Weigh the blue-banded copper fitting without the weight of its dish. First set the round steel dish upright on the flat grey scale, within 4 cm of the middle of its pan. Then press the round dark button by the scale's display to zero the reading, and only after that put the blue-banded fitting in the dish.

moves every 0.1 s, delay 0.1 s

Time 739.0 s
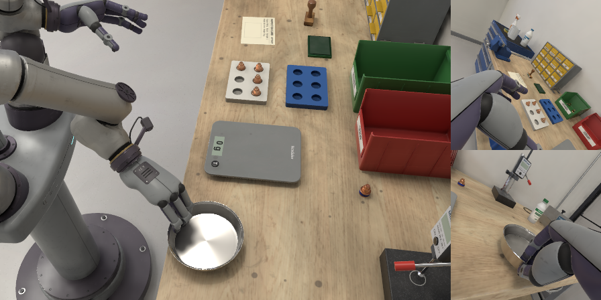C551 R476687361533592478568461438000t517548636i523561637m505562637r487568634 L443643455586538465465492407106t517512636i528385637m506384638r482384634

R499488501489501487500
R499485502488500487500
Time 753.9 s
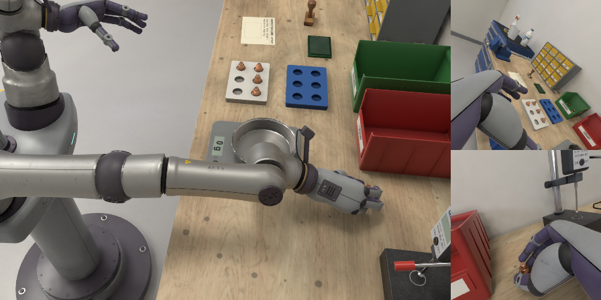C551 R576690378567561541563481425018t517534637i524568638m506569638r489531589 L443643455586538465465492407106t517512636i528385637m505384638r482384634

Ri500496500
R499501500i500496500
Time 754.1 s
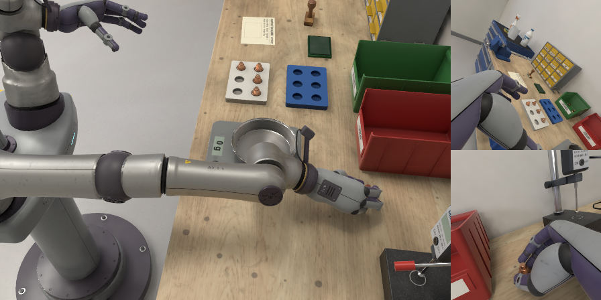C551 R576689378567561541563481425019t517532637i524565638m506569638r489531589 L443643455586538465465492407106t517512636i528385637m506384638r482384634

Ri500496500
R500500500t500505499i500499499m500498499r500500499
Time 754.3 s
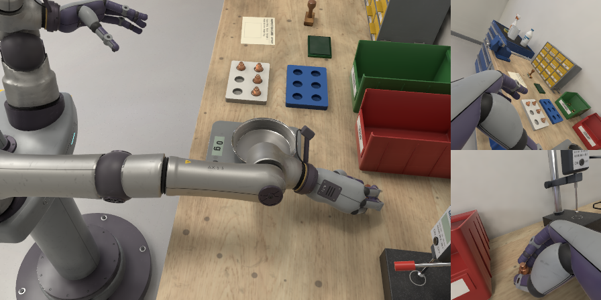C551 R575690378567561542563481425019t517532637i524564638m505570638r489531589 L443643455586538465465492407106t517512636i528385637m506384638r482384634

Rt501509498i500498499m500496499r500499496
Rr500498495
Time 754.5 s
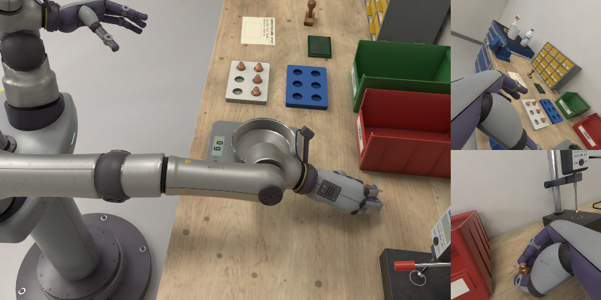C551 R575690378567561541563481425018t516532637i524564638m506570638r489531588 L443643455586538465465492407106t517512636i528385637m505384638r482384634

Ri500496499m500497499r500499495
Rt500507498i500495498m500496498r500499495
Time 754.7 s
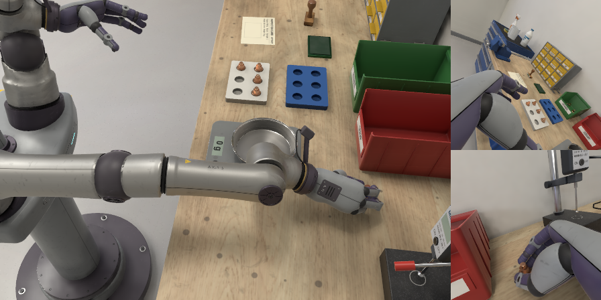C551 R575690378567561541563481425015t517535636i524564638m505568638r489529584 L443643455586538465465492407106t517512636i528385637m506384638r482384634

Rt499508498i500495498m500495498r500499495
Rt499508498r500499495
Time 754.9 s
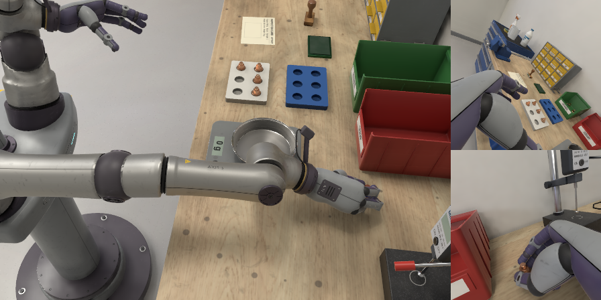C551 R575689378567561541563481425013t518536636i523563637m505568637r489529582 L443643455586538465465492407106t517512636i528385637m505384638r482384634

Rt500510497m500495498r500499495
Rt500511497i500495499m500494498r500499495
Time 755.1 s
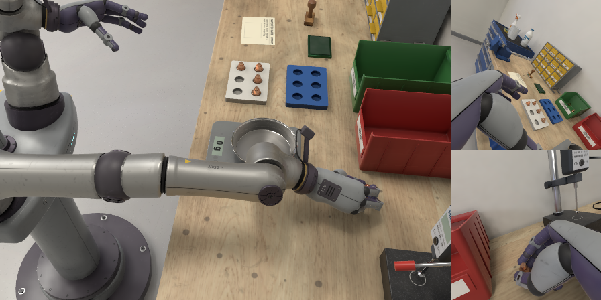C551 R575689378567561541563481425012t518537636i523563637m506568637r489528578 L443643455586538465465492407106t517512636i528385637m505384638r482384634

Rt500512496i500494498r500499495
Rt499506498i500496498m500496498r500500495
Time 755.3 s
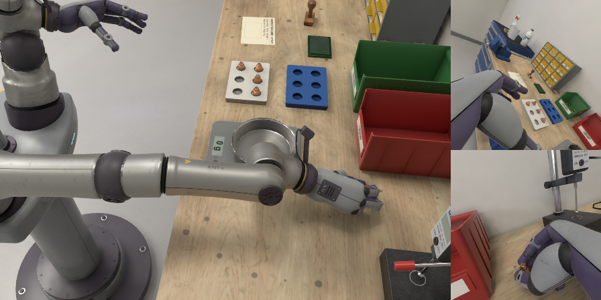C551 R575689378567561541563481425011t519538636i523563637m505568637r489528575 L443643455586538465465492407106t517512636i528385637m506384638r482384634

Rt498507498
R500500500t499508498i500495499m500495498
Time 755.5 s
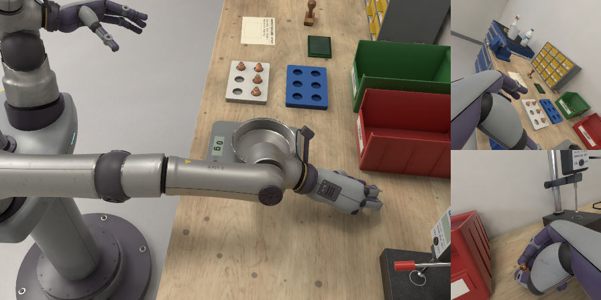C551 R575689378567561541563481425011t519538636i523563637m506568637r489527573 L443643455586538465465492407106t517512636i528385637m506384638r482384634

R500495500t499510497i500495499m500494498r500500499
R500488500t499508498
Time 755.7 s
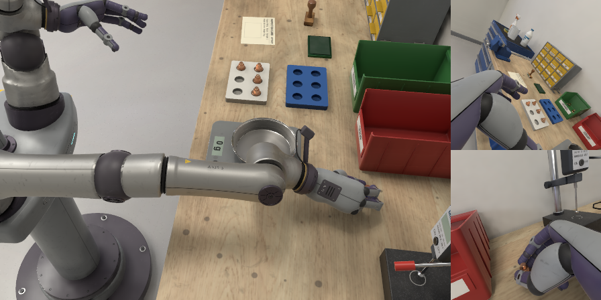C551 R575689378567561541563481425011t519538636i523563637m506568637r489528571 L443643455586538465465492407106t517512636i528385637m506384638r482384634

R500475500t499506498i500497499m500496498
R499466501499500500500t499505499i500497500m500495499
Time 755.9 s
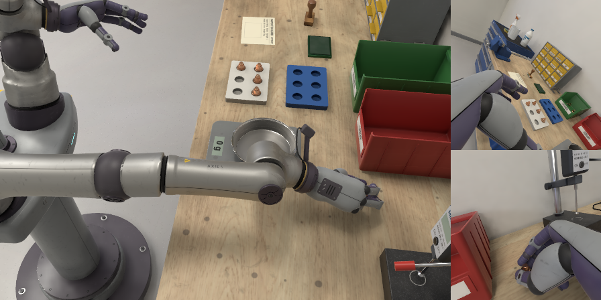C551 R575686378567562541563481425006t518540635i523560637m505566637r489528571 L443643455586538465465492407106t517512636i528385637m505384638r482384634

R490459505498499501500t500507498i500497499m500495498
R480460511498498502500t500509498i500496499m500494498
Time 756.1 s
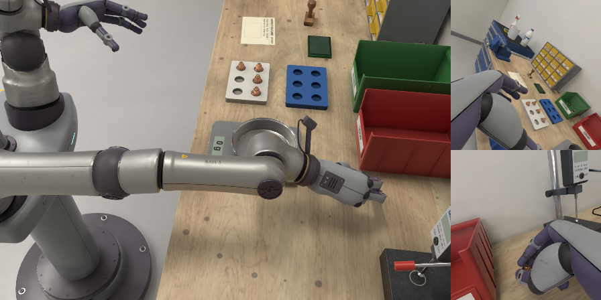C551 R575678378567562541564481425006t517540635i523560637m505566637r489528571 L443643455586538465465492407106t517512636i528385637m506384638r482384634

R467469516497498503500t500511496i500496498m500493497
R457486521496497504500
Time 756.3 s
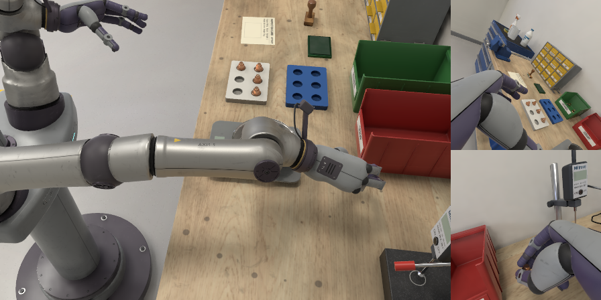C551 R570670381566563541565480426005t518541636i523559637m505566637r489528571 L443643455586538465465492407106t517512636i528385637m505384638r482384634

R451493523496496504500t500511497i500495499m500492497
R452498523495496505500i500496499
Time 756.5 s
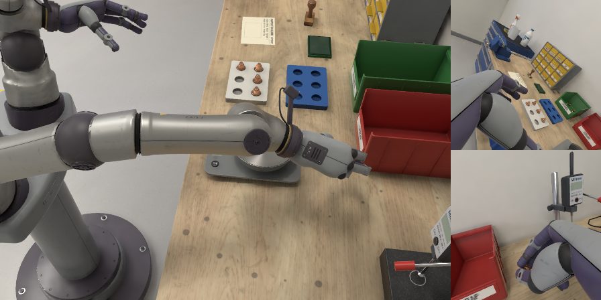C551 R560668386563566540567480429004t518541635i523558636m505566637r489528571 L443643455586538465465492407106t517512636i528385637m505384638r482384634

R451499524495496506500
R452501524495497506500t500512496i500496499m500491497
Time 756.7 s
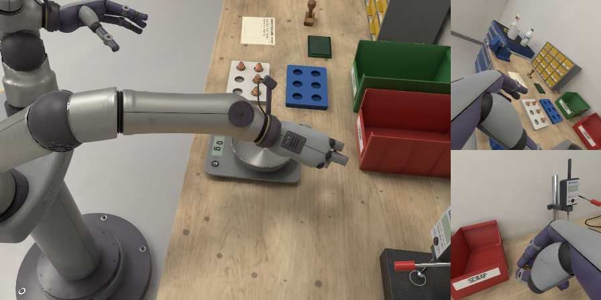C551 R549667392560570540570479431004t518541636i523558637m505565637r489528571 L443643455586538465465492407106t517512636i528385637m505384638r482384634

R451501524495497505500
R452503524496497505500
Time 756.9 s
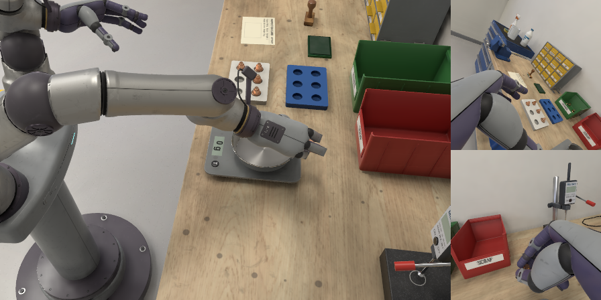C551 R539667397556573539572480433004t518541636i523558637m506565638r489528571 L443643455586538465465492407106t517512636i528385637m506384638r482384634

R460513519497498504500t500513496i500495498m500490496
R469525515
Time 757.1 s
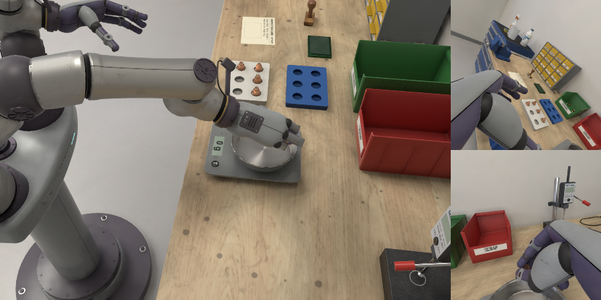C551 R531668401554575538573480435004t518541636i523558637m506565638r489528571 L443643455586538465465492407106t517512636i528385637m505384638r482384634

R482529509
R493525504
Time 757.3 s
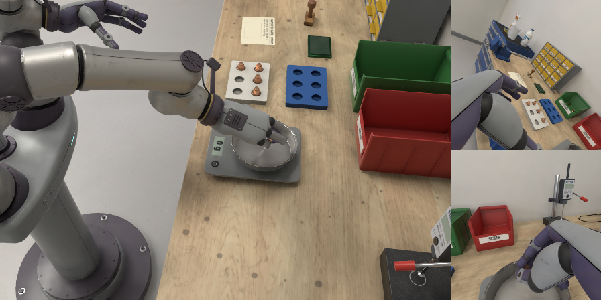C551 R523674405553576538574480436004t518541636i523557637m505565638r489528571 L443643455586538465465492407106t517512636i528385637m505384638r482384634

R499518501
R500511500
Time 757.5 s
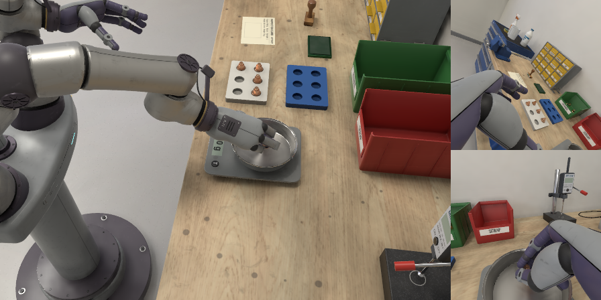C551 R522679405553576538574480436004t518541636i523557637m506565638r489528571 L443643455586538465465492407106t517512636i528385637m505384638r482384634

R499505499
hold
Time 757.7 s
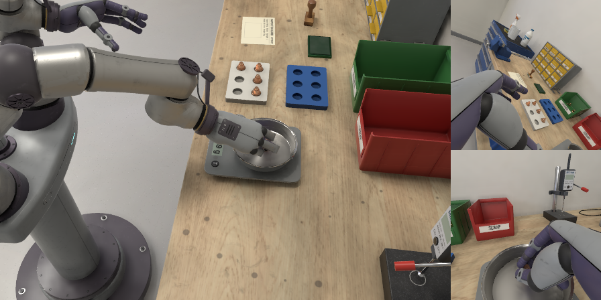C551 R522680405553576538574480436004t519541636i523557637m505565638r489528571 L443643455586538465465492407106t517512636i528385637m505384638r482384634

hold
hold
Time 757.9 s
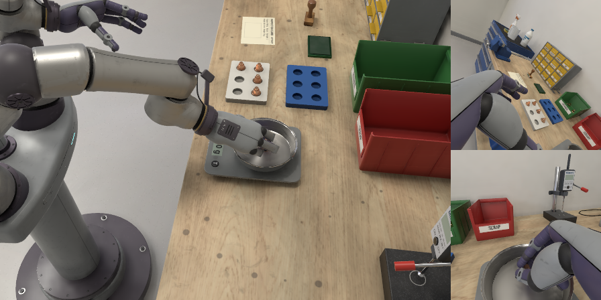C551 R522680405553576538574480436004t519541636i523557637m505565638r489528571 L443643455586538465465492407106t517512636i528385637m505384638r482384634

Rt499507497i500498499m500494497
R500503500500500501500t500501500i500499500m500499500
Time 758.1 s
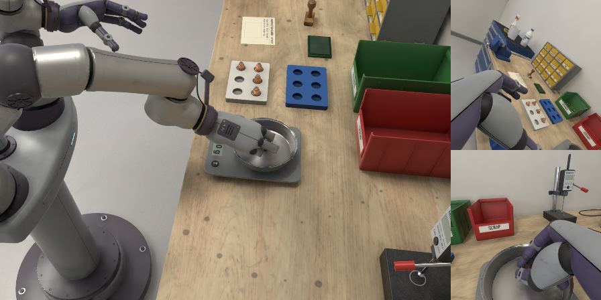C551 R522680405553576538574480436004t519541636i523557637m506565638r489528571 L443643455586538465465492407106t517512636i528385637m506384638r482384634

Rt500499500i500501500m500501500
R500501499t500499500i500502500m500502500
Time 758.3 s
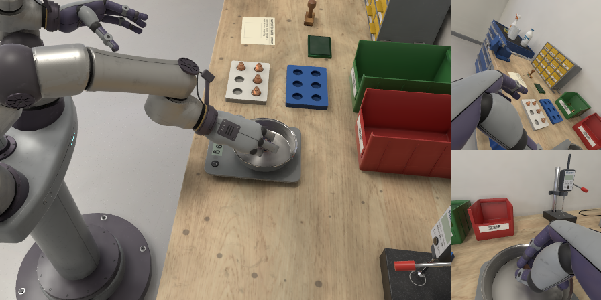C551 R522680405553576538574480436005t518540636i523558637m506565638r489528571 L443643455586538465465492407106t517512636i528385637m506384638r482384634

R500495499t500498500i500503500m500502500
R501485499t500498500i500503500m500503500
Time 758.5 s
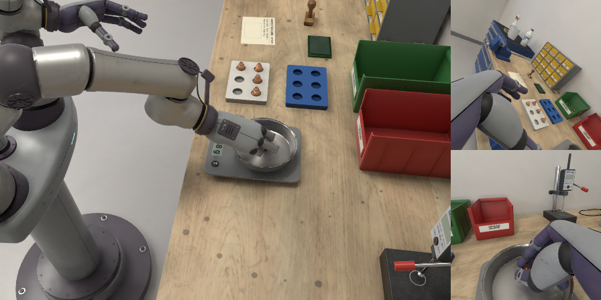C551 R522680405552576538574481436008t519539636i523559637m505567638r489528571 L443643455586538465465492407106t517512636i528385637m505384638r482384634

R500472499499500500500t499492500i501511501m500507500r500500506
R497463498498500501500t499487500i502517501m500512500r500501510
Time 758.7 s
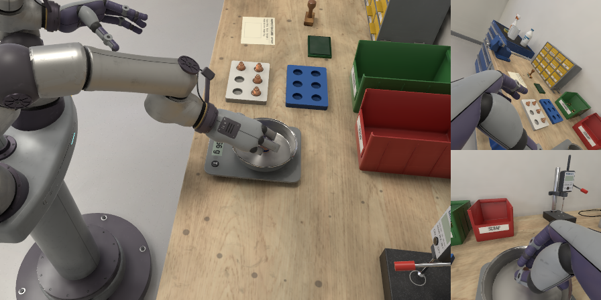C551 R522676405552577537574480436011t518537636i523561637m506569638r489528571 L443643455586538465465492407106t517512636i528385637m506384638r482384634

R489459494495502503500t499483501i502520501m500515500r500501512
R480460488491503505500t499481500i502519500m500517499r500502510
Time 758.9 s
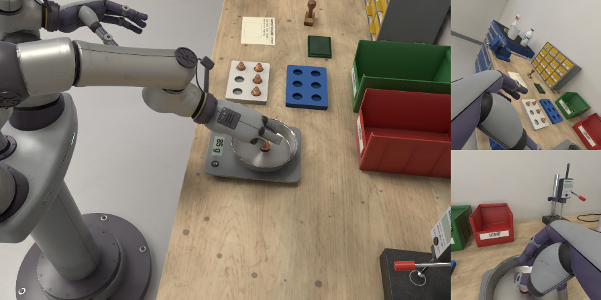C551 R521670405552577536574480436024t518532637i524570638m506574638r489528576 L443643455586538465465492407106t517512636i528385637m505384638r482384634

R471467483488503506500t499487500i501513500m500510500r500502507
R465477479487504507500m500505500r500502505
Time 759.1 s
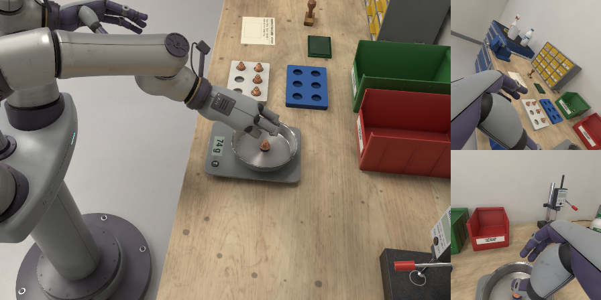C551 R516659401549582528573478435052t517518637i526585638m506587638r489529584 L443643455586538465465492407106t517512636i528385637m505384638r482384634

R461483477486504508500m500501500
R461487476485504508500
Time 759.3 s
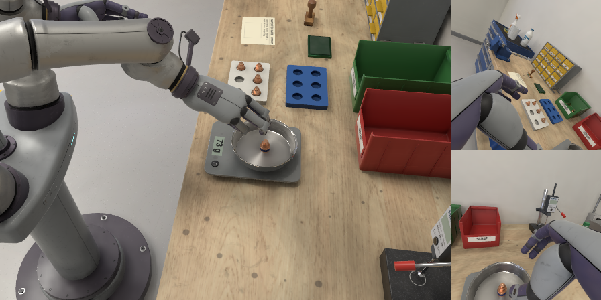C551 R507655396545587518572476435059t516514637i526589638m505590638r489530587 L443643455586538465465492407106t517512636i528385637m505384638r482384634

R460488475485505508500
R461489476486505507500
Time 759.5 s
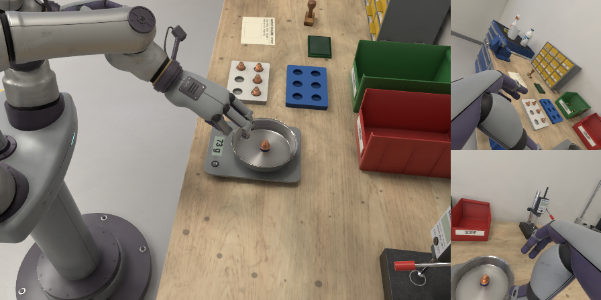C551 R498652390541591507572473436060t516513637i526589638m505590638r489531588 L443643455586538465465492407106t517512636i528385637m506384638r482384634

R464490478488504506500
R469491481490503505500
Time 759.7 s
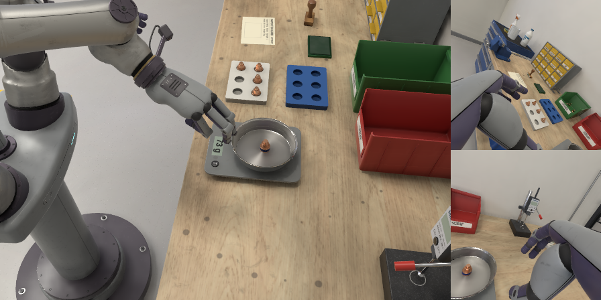C551 R489650385536593497571470436060t516513637i526589638m505590638r489531588 L443643455586538465465492407106t517512636i528385637m506384638r482384634

R477493485493502504500
R485496490496501503500
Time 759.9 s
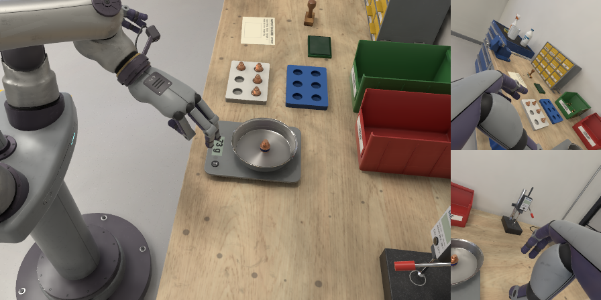C551 R484649382534594492571469436060t516513637i526589638m505590638r489531588 L443643455586538465465492407106t517512636i528385637m505384638r482384634

R492498495
hold
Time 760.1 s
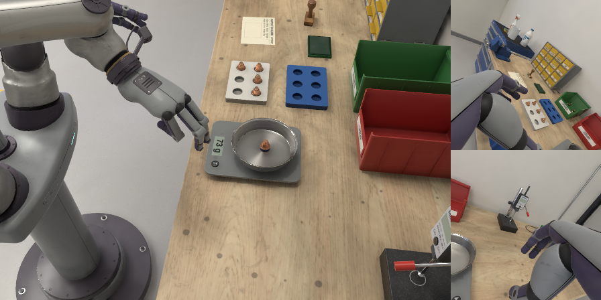C551 R480647379531594488571469437060t516513637i526589638m505590638r489531588 L443643455586538465465492407106t517512636i528385637m506384638r482384634

hold
hold
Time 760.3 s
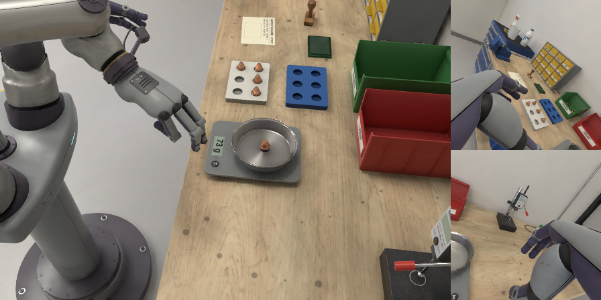C551 R480647379531594488571469437060t516513637i526589638m506590638r489531588 L443643455586538465465492407106t517512636i528385637m506384638r482384634

hold
hold
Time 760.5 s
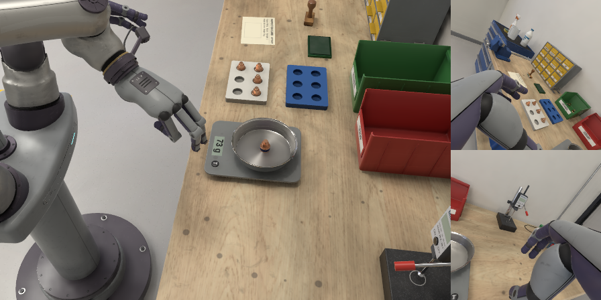C551 R480647379531594488571469437060t516513637i526589638m505590638r489531588 L443643455586538465465492407106t517512636i528385637m506384638r482384634

hold
hold
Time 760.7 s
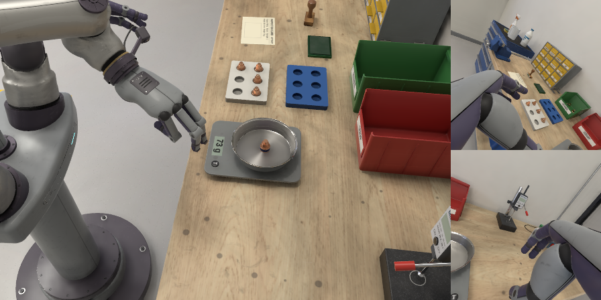C551 R480647379531594488571469437060t516513637i526589638m505590638r489531588 L443643455586538465465492407106t517512636i528385637m505384638r482384634

hold
hold
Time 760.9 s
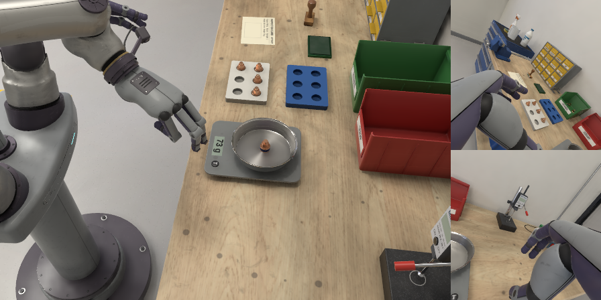C551 R480647379531594488571469437060t516513637i526589638m506590638r489531588 L443643455586538465465492407106t517512636i528385637m505384638r482384634

done
